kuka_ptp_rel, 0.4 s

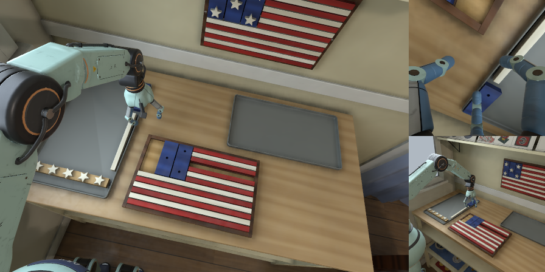R joints 8 51 74 -7 50 -89, 605 -107 909, -1 -10 -99, 6 99 -10, 80, tips 0 -48 147, 42 24 146, -42 24 146. Torso joints 320. Base. Camera 160 -308 1647, 47 -3 -88, 14 -99 10

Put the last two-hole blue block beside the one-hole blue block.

PTP_REL {A1 -2.88, A2 10.81, A3 -22.40, A4 5.10, A5 11.80, A6 -0.49}
GRIP(80.0)
